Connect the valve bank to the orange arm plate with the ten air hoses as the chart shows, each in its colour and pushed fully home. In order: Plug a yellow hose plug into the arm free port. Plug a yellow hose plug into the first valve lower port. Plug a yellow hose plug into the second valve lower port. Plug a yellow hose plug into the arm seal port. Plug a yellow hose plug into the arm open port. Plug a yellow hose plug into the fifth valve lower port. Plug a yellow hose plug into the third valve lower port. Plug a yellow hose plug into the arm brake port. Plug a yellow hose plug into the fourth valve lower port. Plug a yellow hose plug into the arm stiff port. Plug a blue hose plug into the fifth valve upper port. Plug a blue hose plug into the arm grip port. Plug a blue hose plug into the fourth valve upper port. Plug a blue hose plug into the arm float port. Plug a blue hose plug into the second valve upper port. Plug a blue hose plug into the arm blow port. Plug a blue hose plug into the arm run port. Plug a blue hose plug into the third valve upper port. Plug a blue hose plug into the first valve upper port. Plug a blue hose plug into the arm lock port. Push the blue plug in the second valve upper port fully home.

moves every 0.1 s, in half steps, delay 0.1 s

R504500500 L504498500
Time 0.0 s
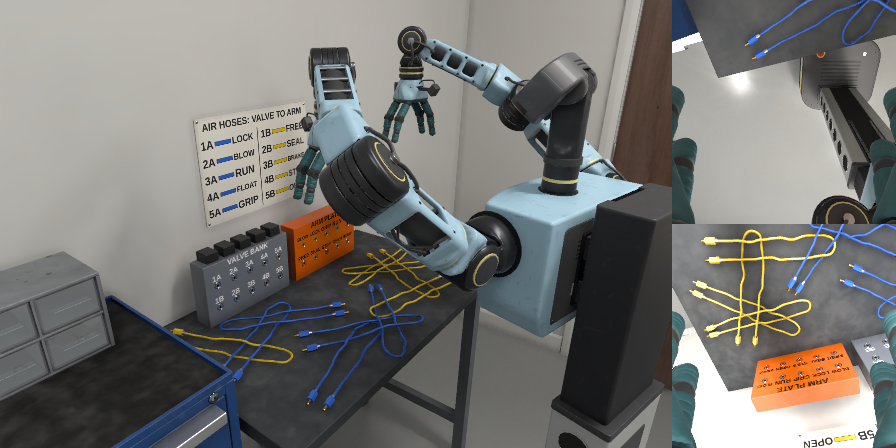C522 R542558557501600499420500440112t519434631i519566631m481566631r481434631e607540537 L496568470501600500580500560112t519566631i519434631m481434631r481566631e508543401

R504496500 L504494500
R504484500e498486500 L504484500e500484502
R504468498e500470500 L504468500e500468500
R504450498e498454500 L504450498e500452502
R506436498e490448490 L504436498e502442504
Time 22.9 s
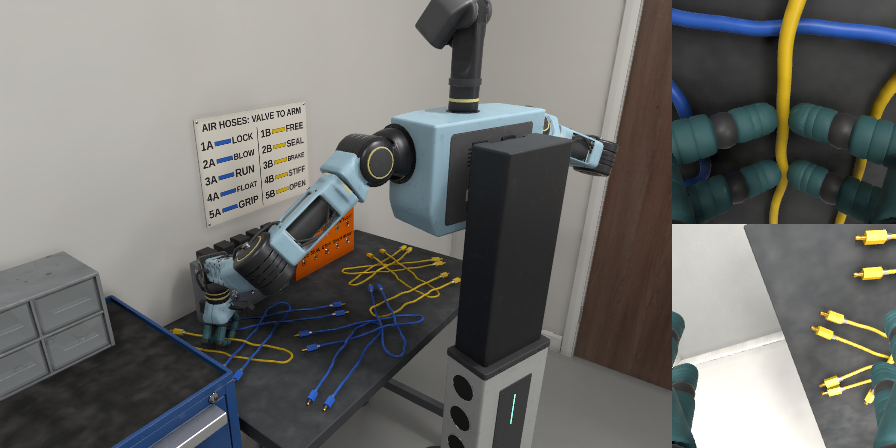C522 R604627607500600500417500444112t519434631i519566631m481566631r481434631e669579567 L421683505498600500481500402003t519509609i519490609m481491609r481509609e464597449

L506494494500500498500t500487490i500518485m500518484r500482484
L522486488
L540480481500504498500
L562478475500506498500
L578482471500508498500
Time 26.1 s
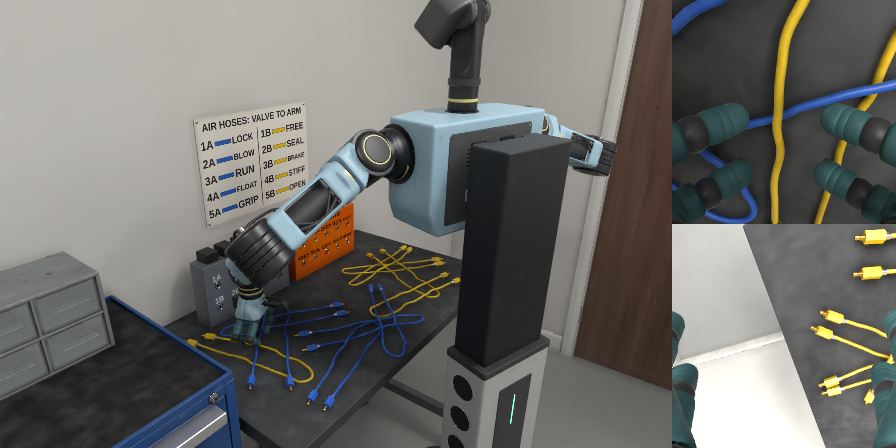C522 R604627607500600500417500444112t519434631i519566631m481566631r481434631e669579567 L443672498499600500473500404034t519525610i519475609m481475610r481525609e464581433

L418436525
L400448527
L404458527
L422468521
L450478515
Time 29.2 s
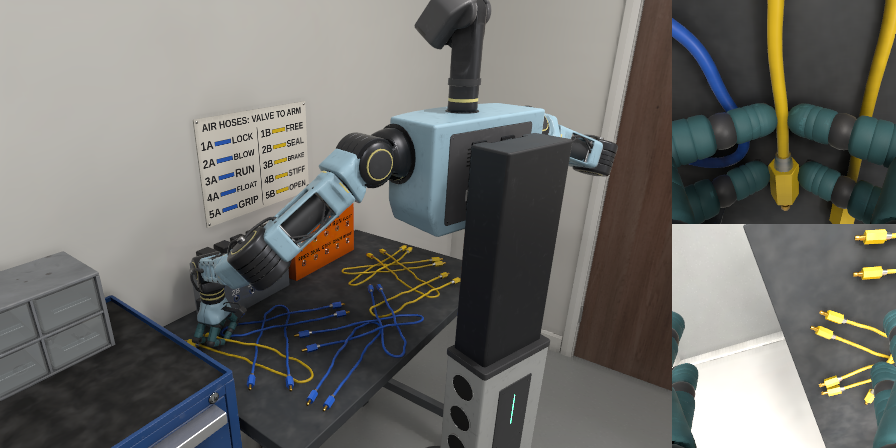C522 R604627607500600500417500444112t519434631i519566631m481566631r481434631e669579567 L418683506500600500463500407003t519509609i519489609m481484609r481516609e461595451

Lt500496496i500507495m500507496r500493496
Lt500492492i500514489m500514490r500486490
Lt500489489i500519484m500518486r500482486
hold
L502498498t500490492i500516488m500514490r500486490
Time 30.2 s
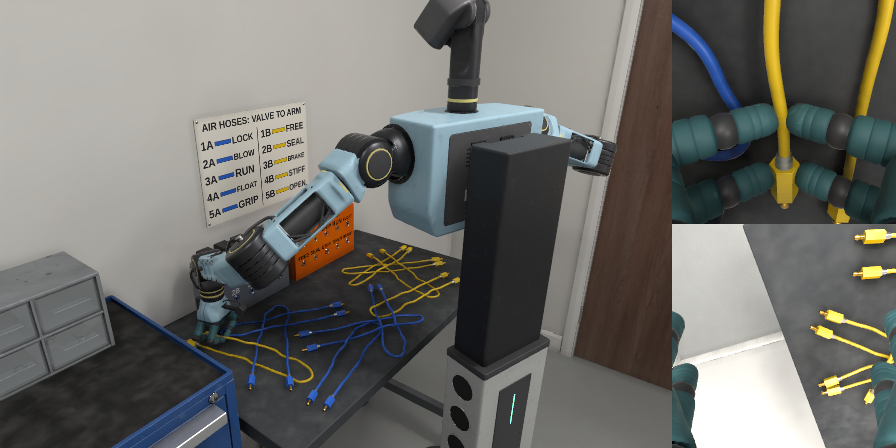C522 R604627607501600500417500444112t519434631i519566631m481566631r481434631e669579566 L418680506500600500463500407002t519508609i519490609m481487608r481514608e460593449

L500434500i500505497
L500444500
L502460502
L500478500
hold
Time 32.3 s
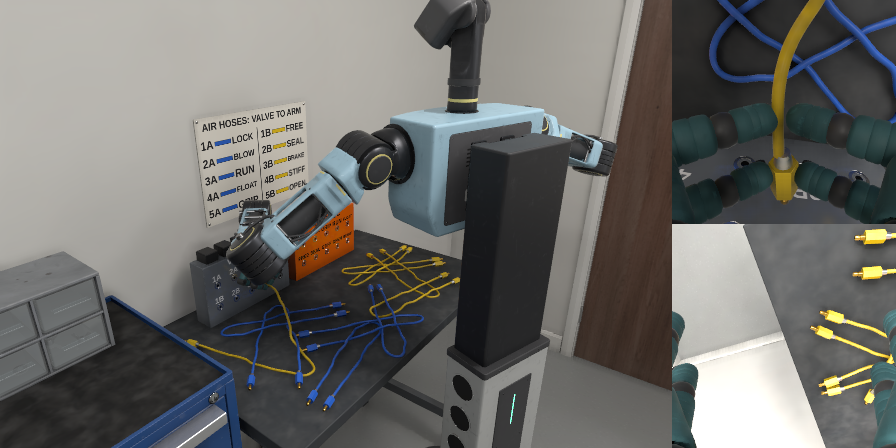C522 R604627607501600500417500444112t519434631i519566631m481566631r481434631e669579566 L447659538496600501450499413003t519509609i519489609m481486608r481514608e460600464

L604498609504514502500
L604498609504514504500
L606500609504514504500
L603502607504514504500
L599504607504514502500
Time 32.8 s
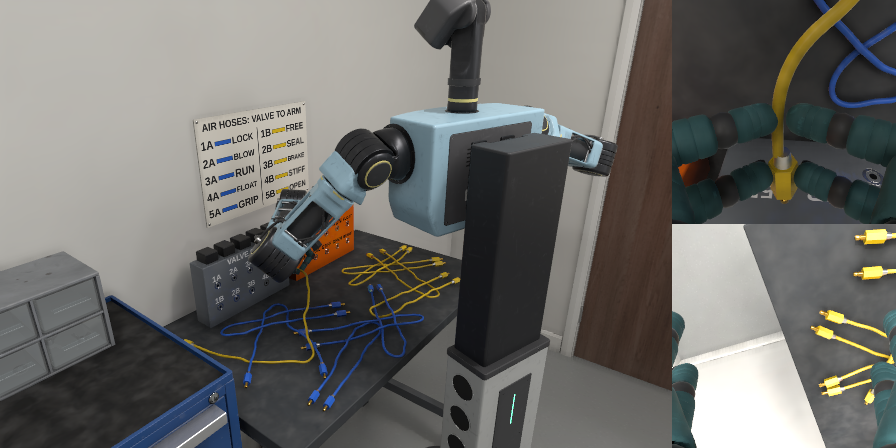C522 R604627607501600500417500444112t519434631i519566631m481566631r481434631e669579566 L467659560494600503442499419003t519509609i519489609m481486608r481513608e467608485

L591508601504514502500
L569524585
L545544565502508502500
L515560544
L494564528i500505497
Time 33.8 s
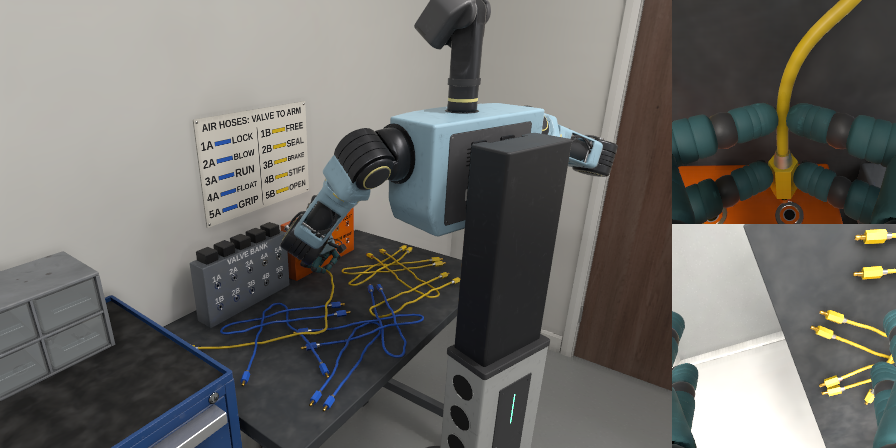C522 R604627607500600500417500444112t519434631i519566631m481566631r481434631e669579566 L480672582493600504435499424003t519509609i519489609m481486608r481513608e478609504

L498500498
hold
hold
L492498500504500502500
L484496504506502506500
L478496508506502506500
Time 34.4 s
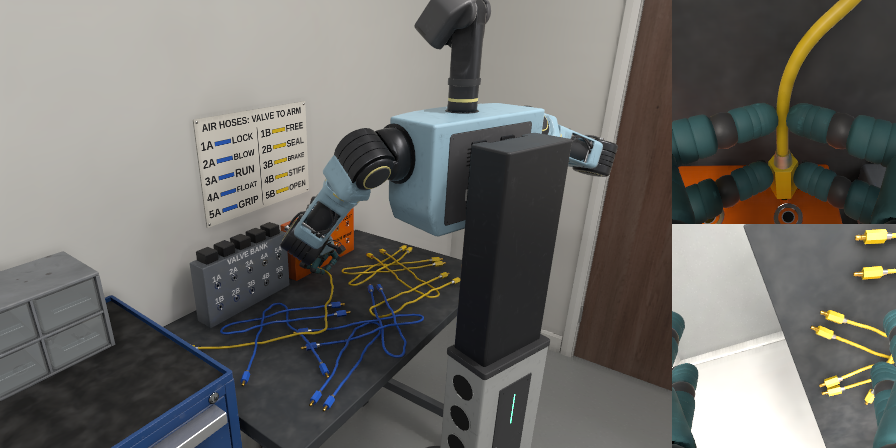C522 R604627607500600499417500444112t519434631i519566631m481566631r481434631e669579566 L479673582492600506435500424003t519509609i519489609m481486608r481513608e477609503

L478496510
L478498512
L480498514
L480498514
L480498512
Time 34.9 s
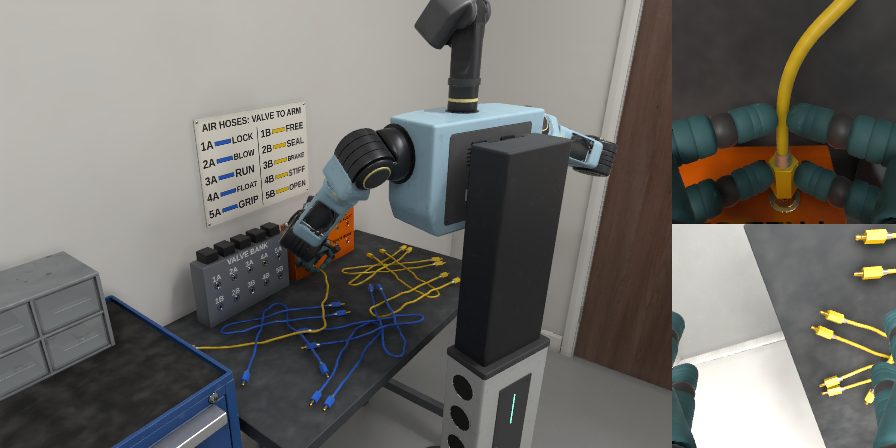C522 R604627607500600500417500444112t519434631i519566631m481566631r481434631e669579566 L475672585490599508435499424003t519509609i519489609m481487608r481513608e477608505

L478498512
L478500512
L482500510
hold
L494500500
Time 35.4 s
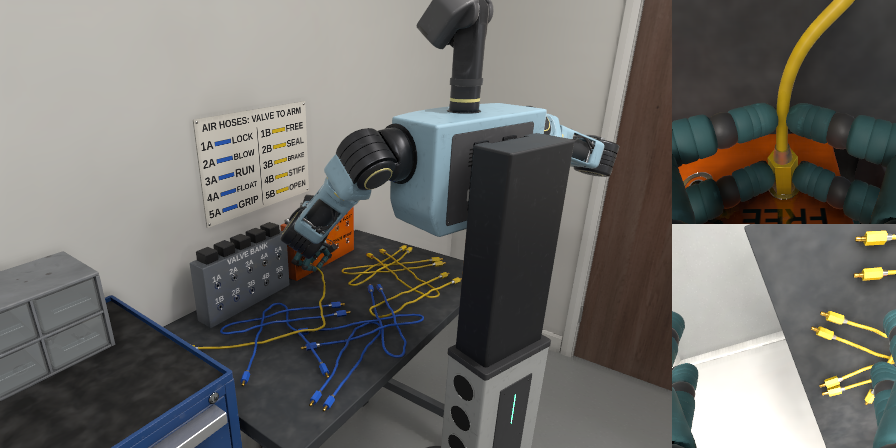C522 R605627607500600500417500444112t519434631i519566631m481566631r481434631e669579567 L473672587490599508435499424003t519509609i519489609m481487607r481513607e477607507

L500500494
L500500492
L500500494
hold
hold
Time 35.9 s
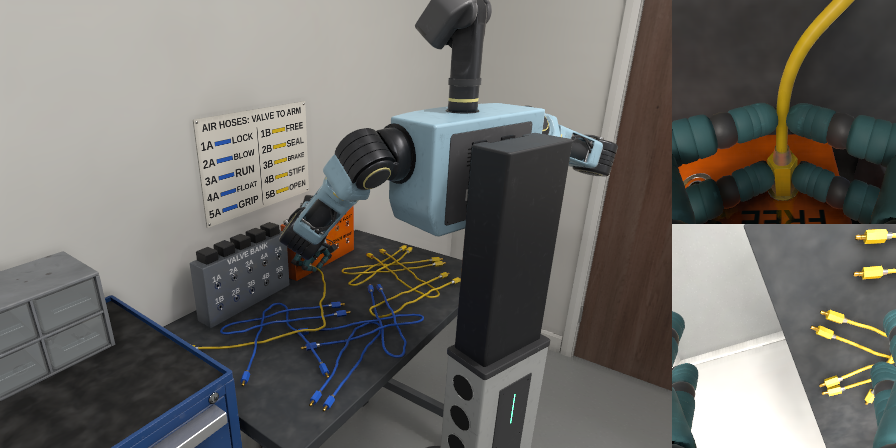C522 R604627607500600499417500444112t519434631i519566631m481566631r481434631e669579566 L473672586490599508435499424003t519509609i519489609m481487607r481512607e477607506

hold
hold
Lt500497498
Lt500501499i500501498m500499500r500502500
Lt500510500i500492500m500493502r500508502
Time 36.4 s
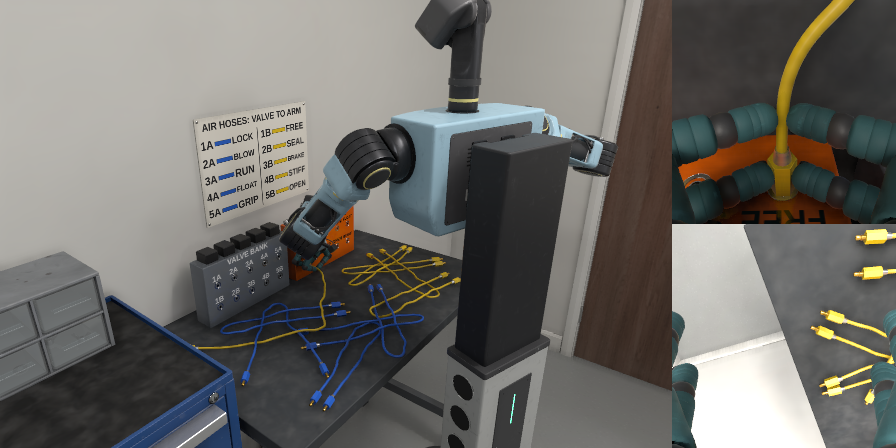C522 R604627607500600499417500444112t519434631i519566631m481566631r481434631e669579566 L473672586490599508435499424004t519509609i519489609m481487607r481512607e477607506

L498498496t500515500i500486500m500489502r500512502
L502488496t500514501m500489502r500511502
L508472492500500498500t500508500
L516448482498498496500
L520432466496496494500m500499500
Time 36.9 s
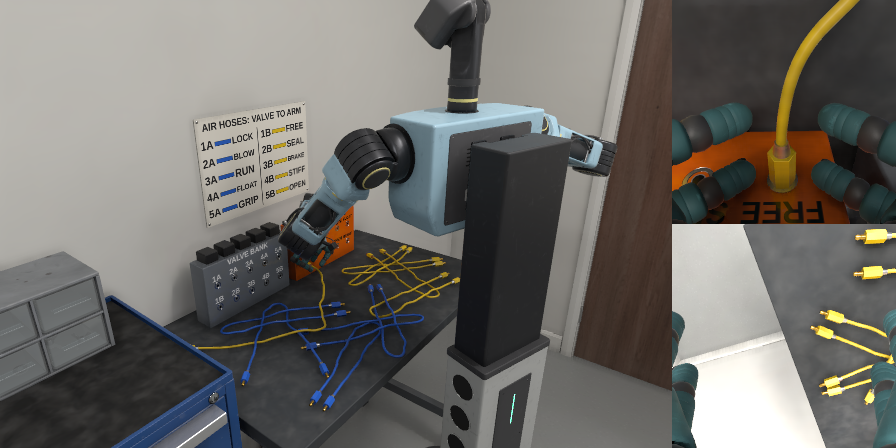C522 R604627607500600499417500444112t519434631i519566631m481566631r481434631e669579566 L474669586491599508435500424033t519525609i519476609m481475610r481525609e476607505

L505432442494492492500
L483446420494486492500
L455466401494478492500
L430482387494472494500
L414490381496468496500
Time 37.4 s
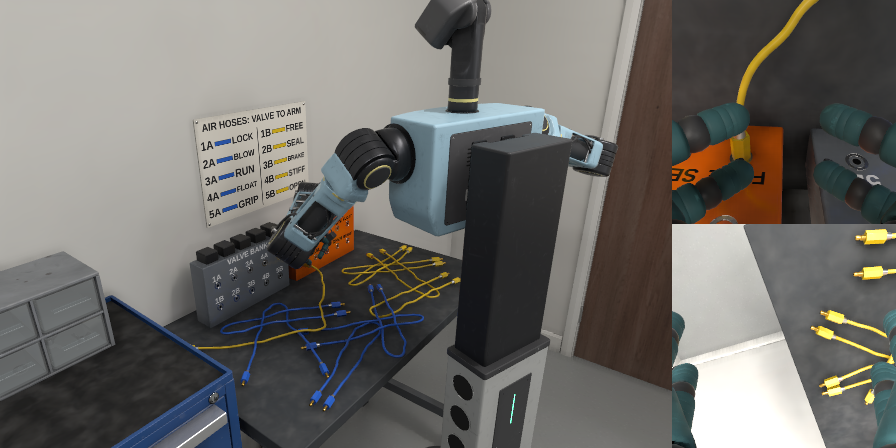C522 R604627607500600499417500444112t519434631i519566631m481566631r481434631e669579566 L470659571495600504443501418034t519525609i519475609m481475610r481525609e469608492

L406494379496468496500
L406496375498466498500
L408496373498466498500
L412498373498466498500
L414500373496468498500
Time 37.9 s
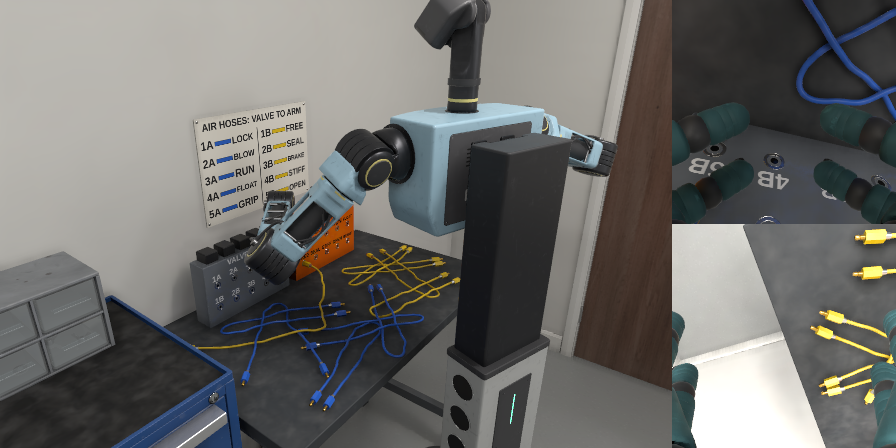C522 R604627607500600499417500444112t519434631i519566631m481566631r481434631e669579566 L453658546496600503464501407034t519525609i519475609m481475610r481525609e463604469

L416502373496468498500
L416500373498468498500e489446400
L416498375498466498500e493442406
L414498375498466498500e497440414
L412498377498468498500
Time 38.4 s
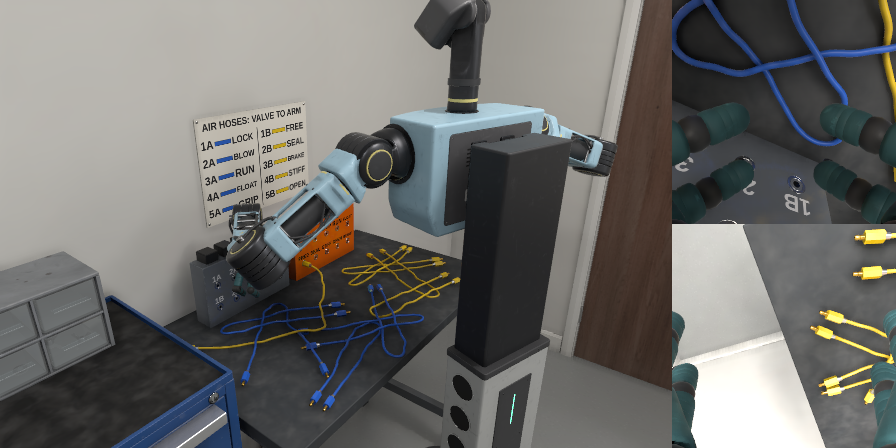C522 R604627607500600499417500444112t519434631i519566631m481566631r481434631e669579566 L436658521498600501486501401034t519525609i519475609m481475610r481525609e460593449

L408500381498468498500
L402498391498468498500
L403498403500470498500
L417496425500474500500
L437498445498482500500
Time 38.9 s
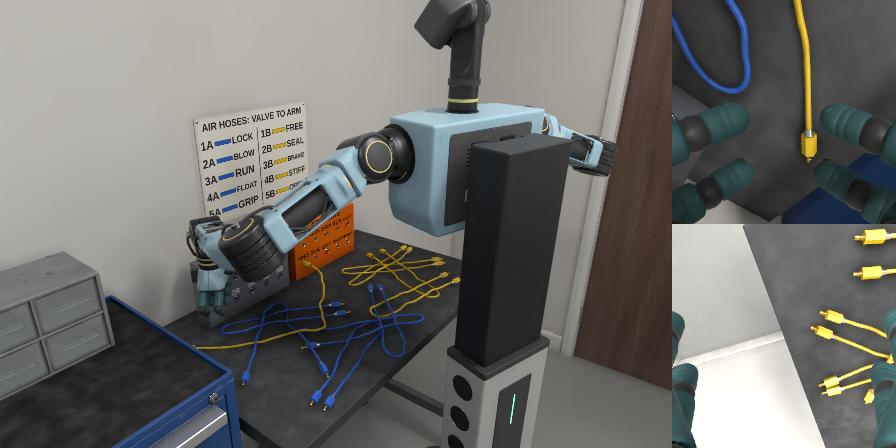C522 R604627607500600500417500444112t519434631i519566631m481566631r481434631e669579566 L418658500500600501507501400034t519525609i519475609m481475610r481525609e460584440

L462498469498488500500
hold
L494498494
hold
L502500498500500502500
hold
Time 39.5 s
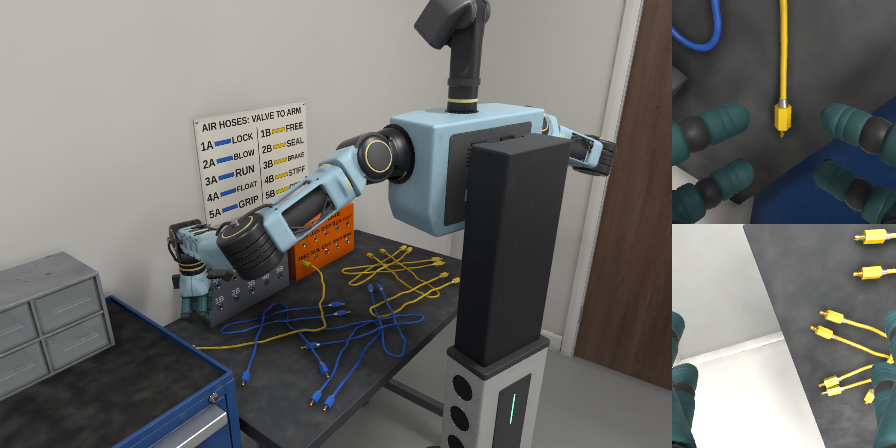C522 R604627607500600500417500444112t519434631i519566631m481566631r481434631e669579567 L412658496500600500512500401034t519525609i519475609m481475610r481525609e460584440

hold
hold
L492518498t500498499i500502499m500502499r500498499
L482542498t500494497i500509496m500509496r500491496
L480576498t500498499i500504498m500503498r500496498
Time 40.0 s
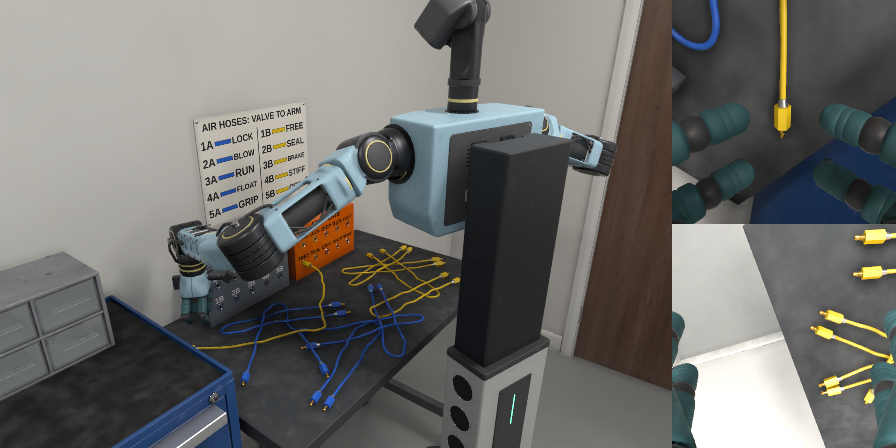C522 R604627607500600500417500444112t519434631i519566631m481566631r481434631e669579567 L411661496500600500512500401029t519523608i519478608m481477609r481523608e460585441

L486600498t500493497i500510495m500510495r500490495
L494606500498502502500t500499500i500501500m500502500r500498500
L498596500t500495499i500506498m500507498r500493498
L500572500t500502502i500495504m500496504r500504504
L502550500m500495503r500505503
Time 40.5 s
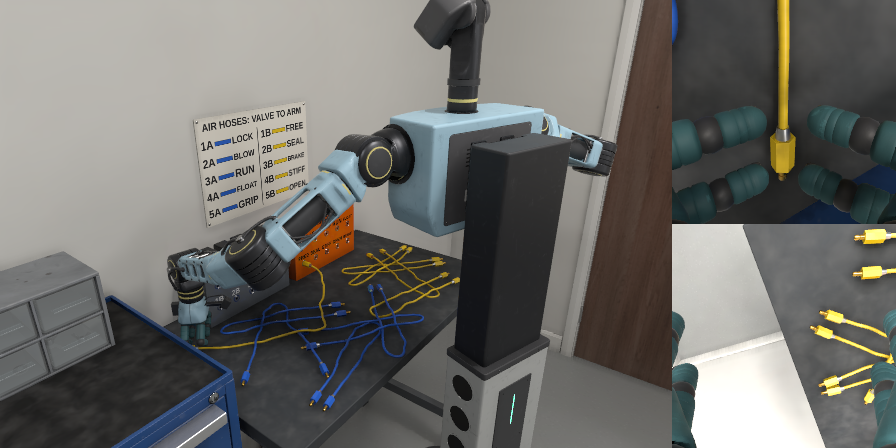C522 R604627607500600500417500444112t519434631i519566631m481566631r481434631e669579566 L409680496500600499512499401017t519518607i519484606m481485606r481515606e461595449

L502530500i500495503
hold
hold
hold
hold
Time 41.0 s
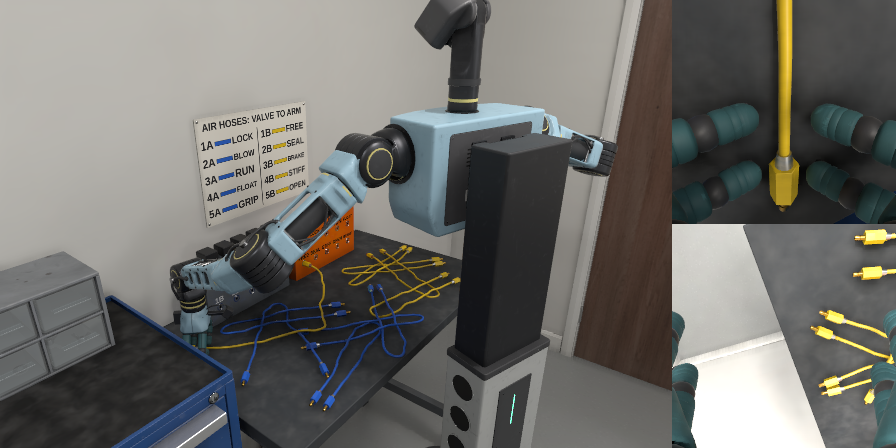C522 R604627607500600500417500444112t519434631i519566631m481566631r481434631e669579566 L409683496499600499511499401025t519521609i519480609m481480609r481521609e462597451

Lt500495500i500505500m500505500r500495500
hold
Lt500495500
Lt500495500i500504500m500504500r500495500
L502500498t500496501i500504501m500504501
Lt500496501i500504501m500500501r500500501
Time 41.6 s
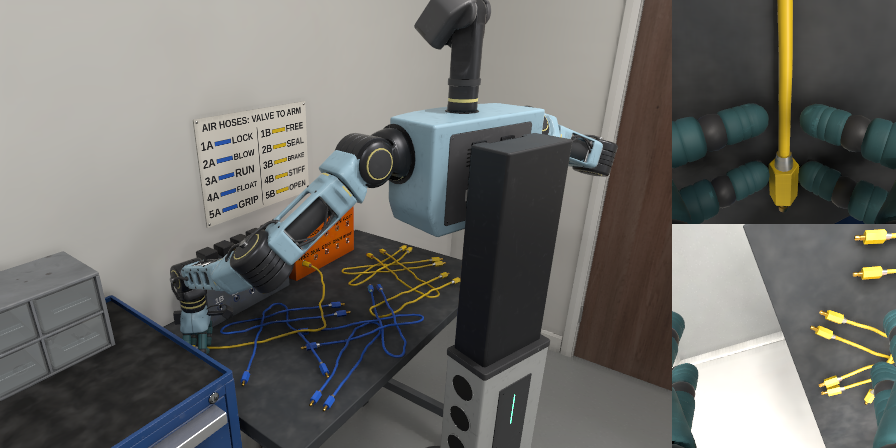C522 R604627607500600500417500444112t519434631i519566631m481566631r481434631e669579567 L409683496499600499511499401012t519514609i519486608m481485609r481515609e462597451

Lt500495500i500504500r500501500
Lt500495500i500505500m500499500
Lt500495500i500505500
Lt500495500i500505500
Lt500499499i500501499m500501499r500499499
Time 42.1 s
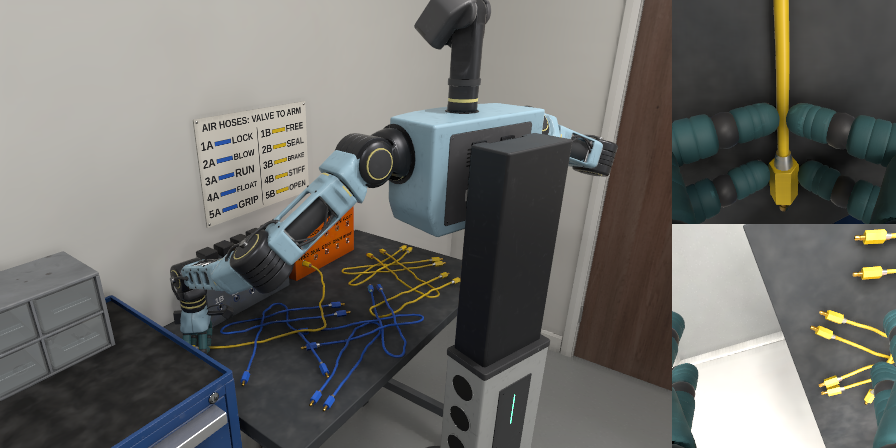C522 R604627607500600500417500444112t519434631i519566631m481566631r481434631e669579567 L409683496499600499511499401002t519508610i519490610m481484609r481516609e462596451

Lt500495495i500508494m500509495r500491495
L502500500t500490492i500515488m500515490r500485490
L500490500t500488489i500518484m500518486r500482486
L500476500
L500462500r500484487
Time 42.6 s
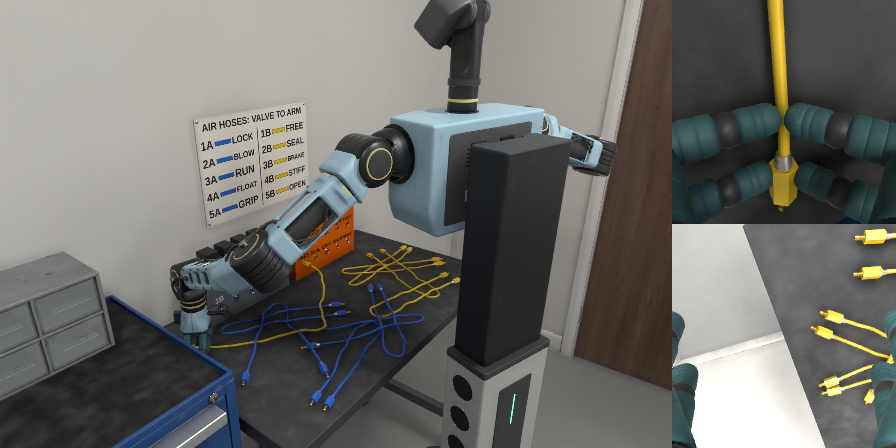C522 R604627607501600500417500444112t519434631i519566631m481566631r481434631e669579567 L409682496499600499511499401000t519507609i519491609m481487608r481513608e462596450

L500448500
L500436500
L502436500
L502446500
L502462498t500490492i500515488m500514490r500486490
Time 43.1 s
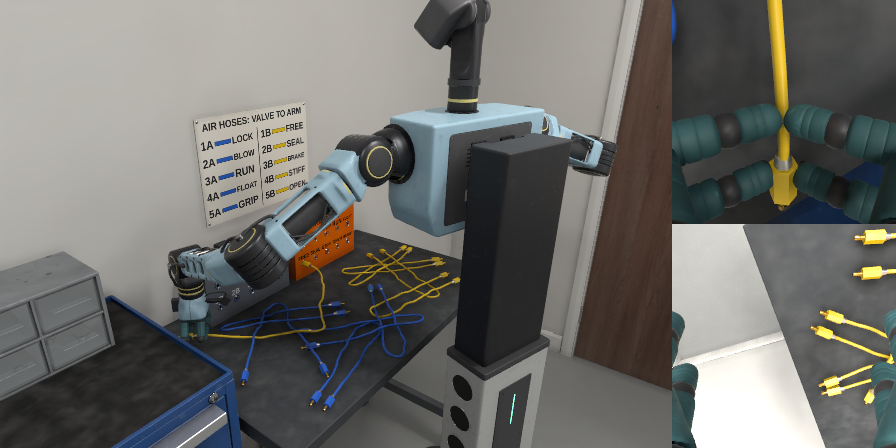C522 R604627607500600500417500444112t519434631i519566631m481566631r481434631e669579566 L409672497499600499511499401000t519507609i519491608m481488608r481513608e460590446

Lt500492494i500513491m500511492r500489493
Lt500493495i500510493m500508494r500492495
Lt500495497i500507496m500506497r500495497
Li500508495m500506496r500494496
Lt500494496i500509494m500507495r500493495
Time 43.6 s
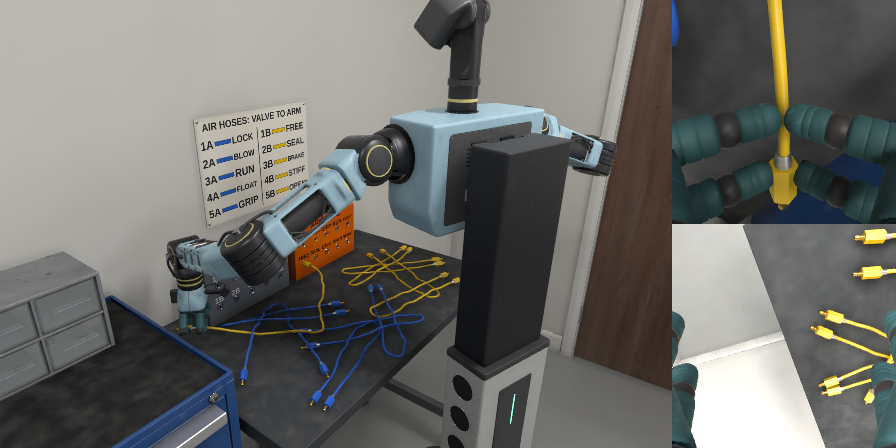C522 R604627607501600500417500444112t519434631i519566631m481566631r481434631e669579567 L409668497499600499511499401000t519508609i519491609m481487609r481513608e460589445

Lt500494495m500508494r500492495
L504498500t500493495i500510493m500509494r500491494
L512492504502508500500
L524482510502520500500t500493494i500511492m500510493r500490493
L544466523502540500500t500492494i500512491
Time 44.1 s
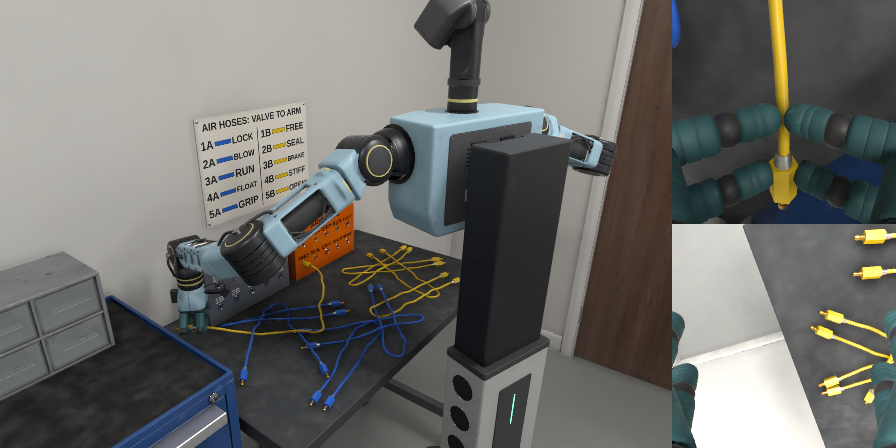C522 R604627607501600500417500444112t519434631i519566631m481566631r481434631e669579566 L410668497499600500510500400000t519507609i519491609m481487608r481513608e460588444

L564452535500556500500m500511492r500489493
L577450549500570500500t500491493i500513490r500489492
L583458557500578500500t500492494i500512491m500510493r500490493
L583476559500580500500t500494496i500509494m500507495r500493496
L577494557502576500500t500496497i500506496m500504497r500496498
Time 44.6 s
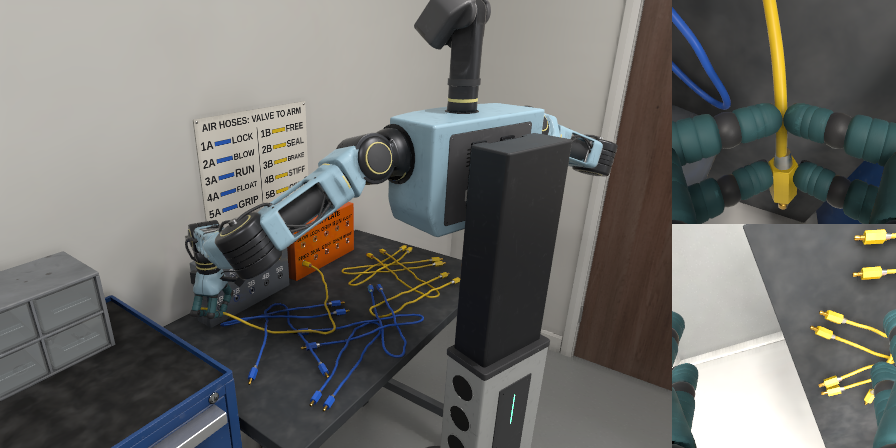C522 R604627607501600500417500444112t519434631i519566631m481566631r481434631e669579567 L422660506498600500469500405000t519507609i519491609m481487608r481513608e458583442

L557520549502560498500t500497498i500504497m500503498r500497499
L535542542502544498500r500497498
L512558532i500505497
L496562524500512500500
L490550516
